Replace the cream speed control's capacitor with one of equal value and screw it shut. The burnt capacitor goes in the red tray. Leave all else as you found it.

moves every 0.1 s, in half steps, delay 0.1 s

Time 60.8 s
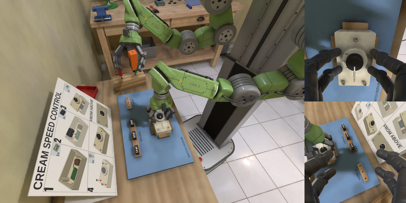C550 R472601386491571430401500513074t518455646i518545647m482546647r482455646e543598433 L506647352500600500597500524047t518532647i518468647m482469647r482531647e582601350

Lt500495500i500505500m500505500r500495500
Lt500495500i500505500m500505500r500495500
Lt500495500i500505500m500505500r500495500
Lt500499500i500501500m500505500r500495500
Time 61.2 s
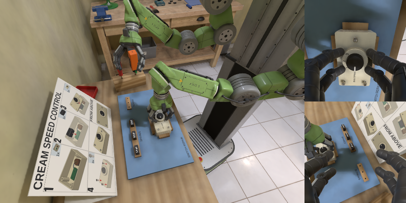C550 R472601386491571430401500513074t518455646i518545647m482546647r482455646e543598433 L506647352500600500597500524036t518525647i518474647m482475647r482525647e582601350

Lm500501500r500494500
Lt500496499i500505499m500505499r500496499
L503494500t500489497i500515496m500514496r500488496
L503490500t500485495i500521493m500520493r500482493
L502484499
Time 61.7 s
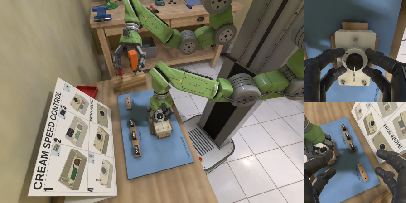C550 R472601386491571430401500513074t518455646i518545647m482546647r482455646e543598433 L506646352500600500597500524033t518524647i518475647m482477647r482522647e582601350

L502480499i500518494
Li500518494m500517494
L503492500i500520493m500519493r500482493
Lt500485495i500522492m500521492r500480492
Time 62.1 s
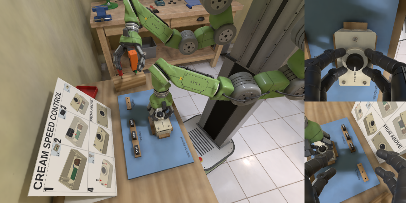C550 R472601386491571430401500513074t518455646i518545647m482546647r482455646e543598433 L506643352500600500597500524031t519523646i518476646m482478647r482521646e581599350

Lt500483494i500524491m500523491r500478491
Lt499482493i500526490m500524490r500477490
hold
L503496498
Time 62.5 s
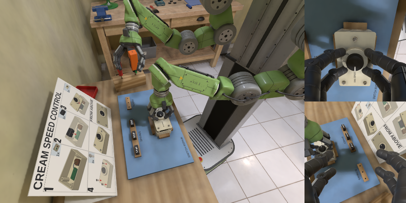C550 R472601386491571430401500513074t518455646i518545647m482546647r482455646e543598433 L506643352500600500597500524030t519522646i518476646m482479646r482520646e581599350

L503484488
L503474475
L504480446
L504494421
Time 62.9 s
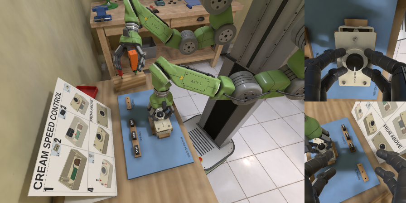C550 R472601386491571430401500513074t518455646i518545647m482546647r482455646e543598433 L506640350500600500597500524030t519522646i518476646m482479646r482520646e581597349

L504500408
L504502408501500502500
L505502409500502500500
L505502412500502500500
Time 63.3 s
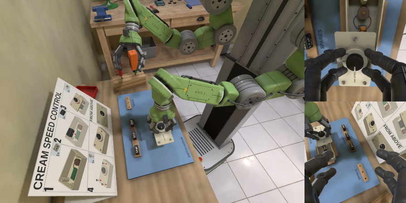C550 R472601386491571430401500513074t518455646i518545647m482546647r482455646e543598433 L507640332500600501597500524030t519522646i518476646m482479646r482520646e580598343

L505510425
L504522441
L503538465
L503548485
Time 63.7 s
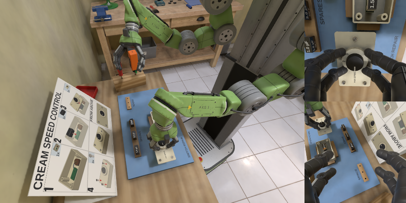C550 R472601386491571430401500513074t518455646i518545647m482546647r482455646e543598433 L507643316500600501597500523030t519522646i518476646m482479646r482520646e578599337

L503546498
L503536500
L501526502
L501518502
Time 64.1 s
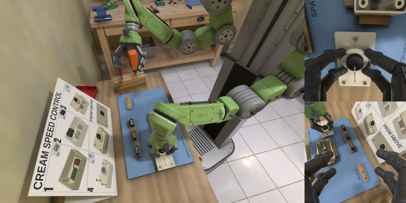C550 R472601386491571430401500513074t518455646i518545647m482546647r482455646e543598433 L507652313500600501597500523030t519522646i518476646m482479646r482520646e579604337

L503510500
L503502500
hold
hold
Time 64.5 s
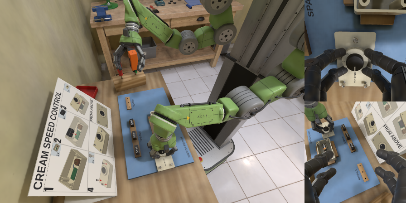C550 R472601386491571430401500513074t518455646i518545647m482546647r482455646e543598433 L507655313500600501597500523031t519523646i518476646m482479646r482521646e579605337

Lt500491497i500513496m500513496r500488496
Lt500499500i500501500m500501500r500499500
Lt500501500i500499500m500499500r500501500
Lt500501500i500499500m500499500r500501500
Lt500502500i500498500m500498500r500501500
Lt500503500i500498500m500498500r500502500
Lt499509500i500491500m500490500r500510500
Lt499510500i500490500m500488500r500513500
Lt499507500i500490500m500487500r500513500
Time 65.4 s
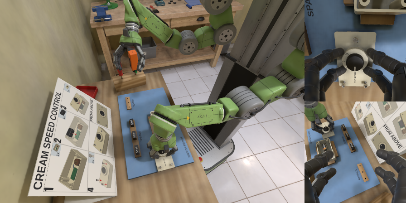C550 R472601386491571430401500513074t518455646i518545647m482546647r482455646e543598433 L507655313500600500597500523040t519528647i518472646m482475646r482525646e579605337

Lt500501500i500493500m500491500r500510500
L503496500i500495500m500494500
L503482500i500497500r500503500
L501464502i500502500m500501500r500497500
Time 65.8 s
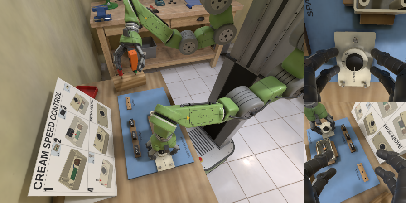C550 R472601386491571430401500513074t518455646i518545647m482546647r482455646e543598433 L507655313500600501597500523055t518534647i518462646m482463646r482538646e580605337

L503452500i500505500m500504500r500495500
L503460500m500505500
Li500504500
hold
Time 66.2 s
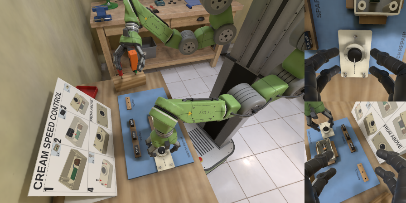C550 R472601386491571430401500513074t518455646i518545647m482546647r482455646e543598433 L507647313500600501597500523052t519533647i518465646m482465646r482534646e579601337

hold
hold
Rt500506500i500494500m500495500r500506500 L502474506502496503500t500506500i500494500m500495500r500505500
Rt500512500i500489500m500489500r500511500 L501452514503492508500t500512500i500488500m500489500r500511500
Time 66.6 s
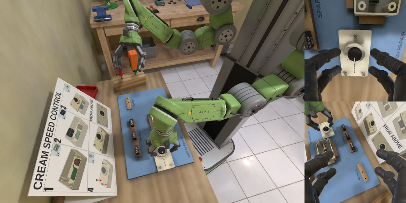C550 R472601386491571430401500513074t518455646i518545647m482546647r482455646e543598433 L507646313500600501597500523050t519533647i518467646m482466646r482534646e579600337

Rt500512500i500488500m500488500r500512500 L502456519508484514500t500516500i500483500m500484500r500516500
Rt500512500i500488500m500488500r500512500 L503476523512478519500t500518500i500482500m500482500r500518500
Rt500512500i500488500m500488500r500512500 L503486526513474520500t500518500i500482500m500481500r500519500
Rt500512500i500488500m500488500r500512500 L503488526513474520500t500518500i500482500m500481500r500519500
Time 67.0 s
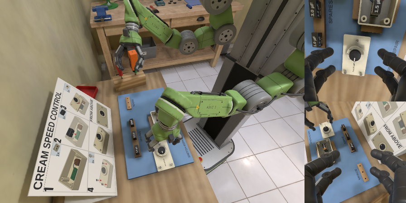C550 R472601386491571430401500513053t518466646i518535647m482536647r482465647e543598433 L507639317492600504595506532077t519547647i518454647m482454647r482545646e583598338

Rt500510500i500488500m500488500r500512500 L501490527514474522500t500518500i500481500m500481500r500519500
Rt500509497i500486496m500486496r500514496 L502492529514474522500t500509501i500486500m500486500r500514500
Rt500501500i500498500m500498500r500501500 L501490530514474522500t500507500
Rt500503500i500495499m500495499r500505499 L501490530512474521500t500503499i500498500
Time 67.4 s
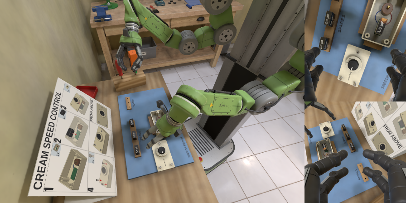C550 R472601386491571430401500513022t518481646i518519646m482520646r482481646e543598433 L506636323473596511583517553126t519571647i518428647m482428647r482572647e592602341

Rt500514495i500480492m500480492r500519492 L502490529512474521500
Rt500500501i500501501m500500501r500500501 L503492530514474522500
L502490529514474522500
L502490529514474522500
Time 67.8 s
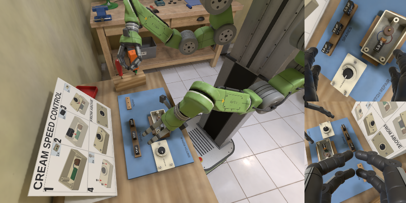C550 R472601386491571430401500513000t518490643i518506642m482507642r482493642e543598433 L506634330456589513568523570126t519574646i518426647m482426647r482574647e602606345

L502492529513474523500
L502494529513474523500
L503494526513474523500
L503494526513474520500
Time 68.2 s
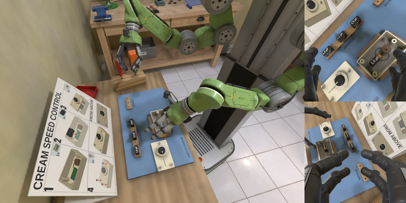C550 R472601386491571430401500513020t518482647i518518647m482518647r482482646e543598433 L505632336440579511549525584126t519574646i518426647m482426647r482574647e613609348

L503494523513474520500
R505502496503500500500 L503496523513474523500
R520518477513494500500 L504496522513472523500
R538534458524488501500 L504496522513472523500
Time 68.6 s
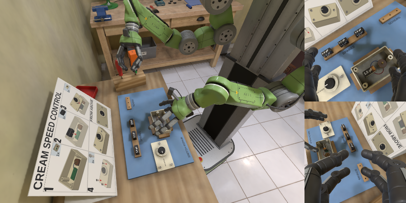C550 R472601386491571430401500513020t518482647i518518647m482518647r482482646e543598433 L505631341427568505527522594126t519574646i518426647m482426647r482574647e623611350

R545542447532486502500 L504498522513474523500
R546544446532486502500 L506500523513474523500
R545544447532486502500 L508504529513474523500
R545546447532486502500 L512510531512474521500
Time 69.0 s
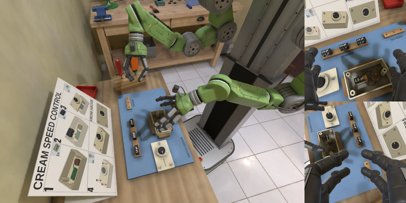C550 R481610376496584446400497503020t518482647i518518647m482518647r482482646e545599429 L505630345417556495504515599126t519574646i518426647m482426647r482574647e632613349

R545546447531484501500 L514516524512474521500
R545544447531484501500 L517524515512474521500
R545544447532486502500 L516532508510478520500
R545546447532486502500 L514538504510482515500
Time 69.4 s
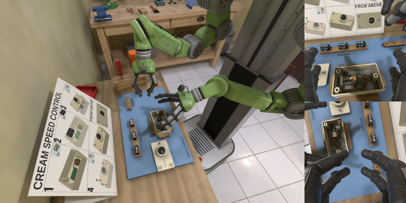C550 R490621365500595467400496491020t518482647i518518647m482518647r482482646e546599423 L508633350412543483484505599126t519574646i518426647m482426647r482574647e638615343

R545546447530486502500 L510546503506490511500
R545544447530486502500 L504554502
R544544450526488500500 L501550502
R541544455518490501500e504490466 L501538502
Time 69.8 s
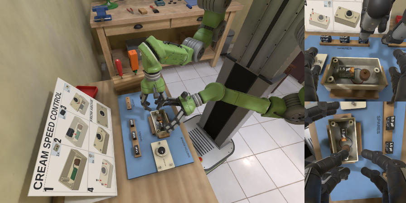C550 R498630356500599488402498481020t518482647i518518647m482518647r482482646e546598414 L510642350410537478476499597126t519574646i518426647m482426647r482574647e639618340

R539542462510494503500e510496480 L503522500
R535538467
R522524483
Lm500501500
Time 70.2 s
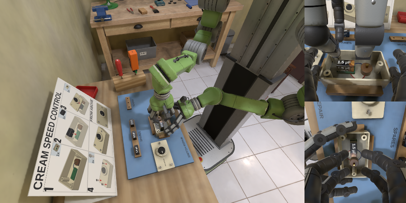C550 R507640346500600501403500475020t518482647i518518647m482518647r482482646e547597408 L510648350410537478476499597126t519574646i518426647m482425647r482575646e639618340

R501498502 Lr500499500
hold
hold
Lm500501500
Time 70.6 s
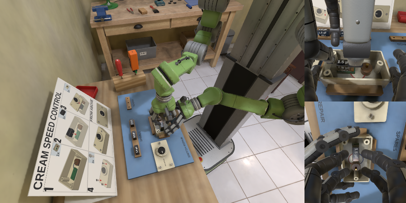C550 R508641345500600500403500475020t518482647i518518647m482518647r482482646e548598408 L510648350410537478476499597126t519574646i518426647m482426647r482575646e639618340

Lr500499501
R500498503
Lr500498501
hold
Lm500500501
Lm500499501r500498501
Lm500505501r500499500
Lm500504500r500496500
Lm500503500
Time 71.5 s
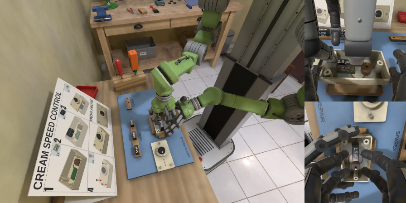C550 R508641345500600500403500475020t518482647i518518647m482518647r482482646e548598408 L510648350410537478476499597126t519574646i518426647m482425647r482575646e639618340

Lm500499500r500496501
hold
Lm500502500r500499500
Lm500504500
hold
Lm500501500r500498500
hold
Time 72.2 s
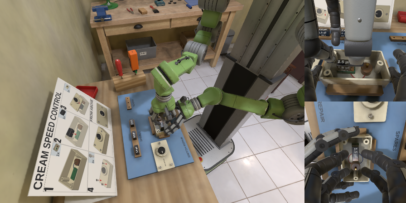C550 R508641345500600500403500475020t518482647i518518647m482518647r482482646e548598408 L509648350410537478476499597126t519574646i518426647m482429646r482571646e639618340

Lm500501500r500497500
Lm500503500
hold
Lr500498500
Lr500497500
hold
L502498503
hold
Lr500498500
hold
R501502502 L501500502
R498518501500502500500 L501502502
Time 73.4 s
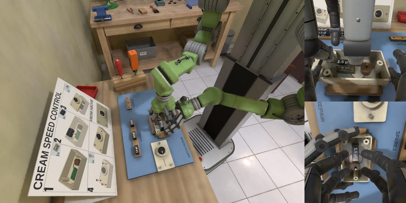C550 R508641345500600500403500475020t518482647i518518647m482518647r482482646e548598408 L510648350410537478476500597126t519574646i518426647m482431646r482569645e639618340

R498532501 L501504502
R501536502
R501532502
R501526502
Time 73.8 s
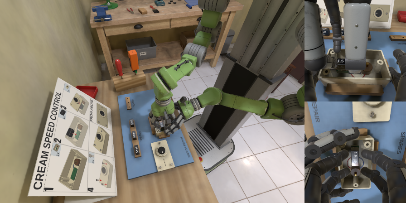C550 R508648345500600500403500476020t518482647i518518647m482518647r482482646e548601408 L509649350410537478476499597126t519574646i518426647m482430646r482569645e639619340

R501518502
R501510502
hold
hold
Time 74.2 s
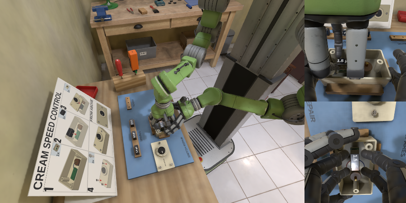C550 R508651345500600500403500476020t518482647i518518646m482518647r482482646e548603409 L510649350410537478476500597126t519574646i518426647m482430646r482569645e639619340

Rt500503500i500498500m500497500r500502500 Lr500498500
Rt500505500i500495500m500495500r500505500
Rt500505500m500495500
R501496502i500495500m500495500r500505500 Lr500497499
R501494502t500502499i500499499m500498499r500501499
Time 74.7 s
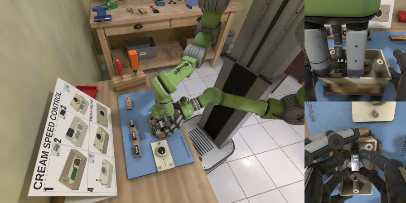C550 R508651345500600500403500476014t518485647i518515647m482515647r482485647e548603409 L509649350410537478476500597126t519574646i518426647m482430646r482569644e639619340

R501490502t500512495i500484493m500484493r500515493
R501488502t500522489i500471484m500470483r500529484
R501486502t500528483i500462476m500462475r500538476
R500486500t500528484i500464477m500464477r500536477
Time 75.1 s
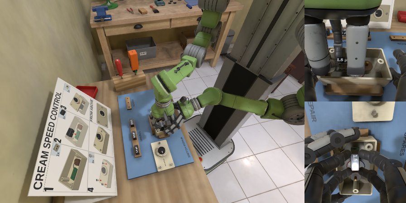C550 R508650345500600500403500476010t519487646i518513646m482512646r482487646e548602409 L509649350410537478476500597126t519574646i518426647m482430645r482568643e639619340

R502486499t500527485r500535478
R502484499
R500476500r500534479
R500470500
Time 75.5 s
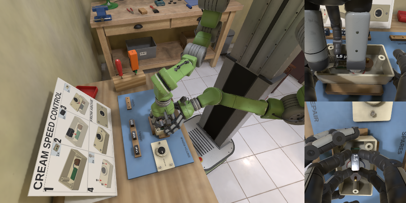C550 R508647345500600500403500476009t519487646i518513646m482512646r482488645e548601409 L509649350410537478476500597126t519574646i518426647m482430645r482568643e639619340

R503464500
R503462500
R503472500 Lr500498500
R501484502 Li500503501m500501500
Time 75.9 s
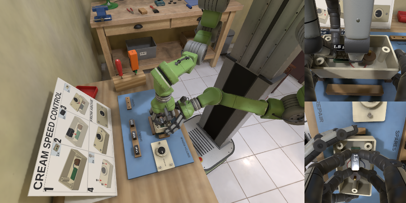C550 R507641345499600500403499476009t519488646i518513646m482511645r482488645e548597408 L510649350410537477476500597126t519575646i518424646m482430646r482567643e639618340

hold
Li500501500m500502500r500498499
hold
L504498502i500499500m500503500r500497499
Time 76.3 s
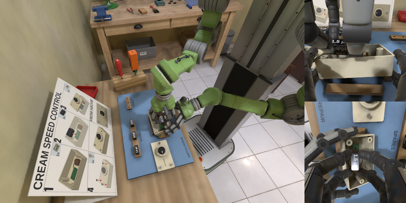C550 R507640345500600500403500476009t519488646i518513646m482511645r482488645e548596408 L509649350410537478476500597126t519574646i518426647m482431645r482567642e639619340

L505498503
L505502503m500502500
L502504503499500498500i500501501
L502506503r500498499
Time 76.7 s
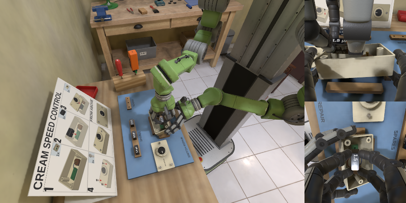C550 R507640345500600500403500476009t519488646i518513646m482511645r482488645e548596408 L510650350410537478476500597126t519574646i518425646m482432645r482566641e639618340

R501498502 L502506503
L501506502498500501500
L501506502r500499499
Rt499526485i501463477m501466479r501534479
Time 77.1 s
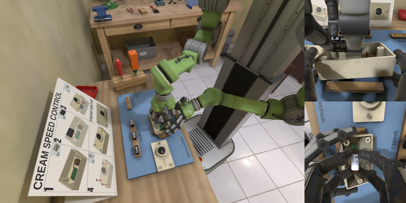C550 R508640345500600500403500476009t519488646i518513646m482511645r482488645e548596408 L510650351410537477476501597126t519574646i518425647m482432645r482564640e639619340

hold
hold
L501502502
L501500502500504500500
L500498500
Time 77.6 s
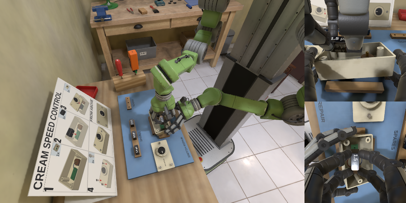C550 R508640345500600500403500476009t519488646i518513646m482511645r482488645e548596408 L510650351410537477476501597126t519574646i518425647m482431645r482564639e638619340

L500498500500504500500
L500498500500504500500
L500498500500504500500r500498499
hold
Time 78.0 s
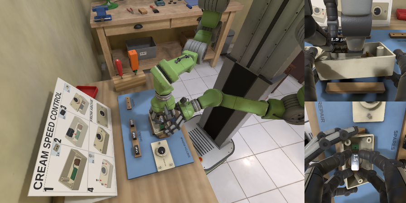C550 R507640345500600500403500476009t519488646i518513646m482511645r482488645e547596408 L510650350409537479478501598126t519574646i518426647m482432645r482564639e639618340

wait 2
Lm500501500r500501500
Lm500499500
Lt500501500m500498500r500502500
Rt498526485i501463476m501466479r501534479 Lm500497500r500503500
Lm500497500r500503500
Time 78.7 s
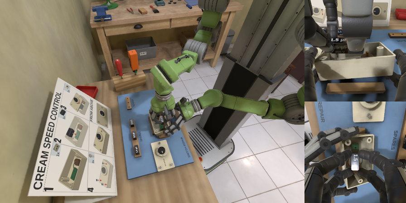C550 R507640345500600500403500476009t519488646i518513646m482511645r482488645e548596408 L510650350409537480479501598126t519574646i518426647m482431645r482564639e640618340

Ri501463476m501466479r501534479 Lm500495500r500505501
Ri501463477m501466479r501534479 Lm500495501r500506505
Ri501463477m501466479r501534479 Lt500499500m500498501r500508506
Ri501463476m501466479r501534479 Lm500501502r500509506
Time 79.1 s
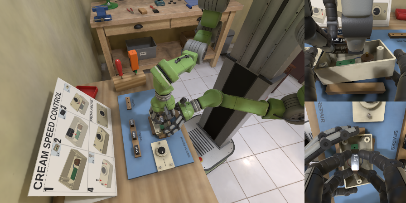C550 R507640345500600500403500476009t518487646i518513646m482511645r482488645e548596408 L510650350409537480479501598126t519575646i518426647m482425645r482570640e640618340

Ri501463476m501466479r501534479 Li500500499r500505504
Ri501463476m501466479r501534479 Lr500498504
Ri501463476m501466479r501534479 Lr500494503
Ri501463476m501466479r501534479 Lr500493503
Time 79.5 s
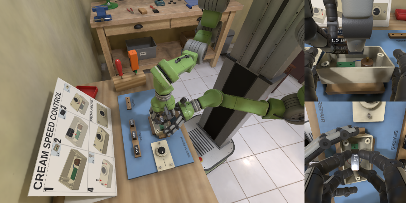C550 R508640345500600500403500476009t518487646i518513646m482511645r482488645e548596408 L510650350409537480479501598126t519574646i518426647m482425646r482580645e640618340

Ri501463476m501466479r501534479 Lr500492503
Ri501463476m501466479r501534479 Lr500493502
Ri501463476m501466479r501534479 Lm500502500r500493502
Ri501463476m501466479r501534479
Ri501463476m501466479r501534479 Lm500502501r500494502
Ri501463476m501466479r501534479
Ri501463476m501466479r501534479 L500498500
Ri501463476m501466479r501534479 L500492500500498500500r500495501
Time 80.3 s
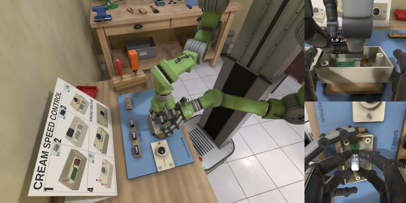C550 R508640345500600500403500476009t518487646i518513646m482511645r482488645e547596408 L510650351409537480479501598126t519574646i518426646m482425646r482574647e640618341

Ri501463476m501466479r501534479 L497486500500496500500
Ri501463476m501466479r501534479 L496482501500496500500
Ri501463476m501466479r501534479 L497484502500496500500r500497500
Ri501463476m501466479r501534479 Lr500498500
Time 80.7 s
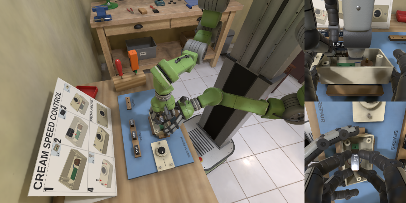C550 R507640345500600500403500476009t518487646i518513646m482511645r482488645e548596408 L509648350410537479477500597126t519574646i518426646m482426647r482572647e639618340

Ri501463476m501466479r501534479
Ri501463476m501466479r501534479 L501498502m500502500r500500501
Ri501463476m501466479r501534479 Lr500501501
Ri501463476m501466479r501534479 Lm500502499r500494500
Ri501463476m501466479r501534479 Lm500507501r500491501
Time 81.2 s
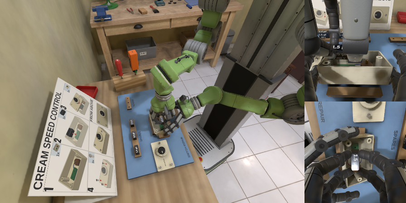C550 R507640345500600500403500476009t518487646i518513646m482511645r482488645e547596408 L509647350410537478476500597126t519574646i518426646m482427647r482573647e638618340

Ri501463476m501466479r501534479 Lm500509502
Ri501463476m501466479r501534479 Lm500513503
Ri501463476m501466479r501534479 Lm500516503
Ri501463476m501466479r501534479 Lm500519503
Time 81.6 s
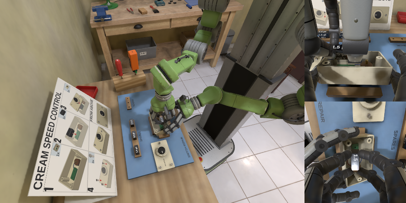C550 R507640345500600500403500476009t518487646i518513646m482511645r482488645e548596408 L509647350410537478476500597126t519574646i518426646m482431647r482568647e638618340

Ri501463476m501466479r501534479 Lm500521503
Ri501463476m501466479r501534479 Lm500522503
Rt499527485i501463476m501466480r501534480 Lm500522503
Ri501463476m501466480r501534480
Ri501463476m501466480r501534480
Ri501463476m501466479r501534480
Ri501463476m501466479r501534480
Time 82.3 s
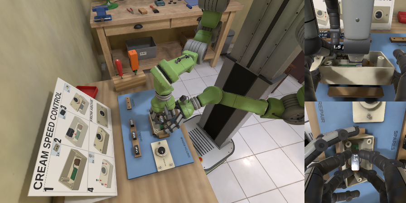C550 R508640345500600500403500476009t518488646i518513646m482511646r482489645e548596408 L509647350410537477476501597126t519574646i518426646m482435647r482571646e638618340

Ri501463476m501466479r501534480
Ri501463476m501466479r501534480 L498498504
Ri501463476m501466479r501534480
Ri501463476m501466479r501534480 L498500504
Ri501463476m501466479r501534480
Ri501463476m501466479r501534480 L497500505
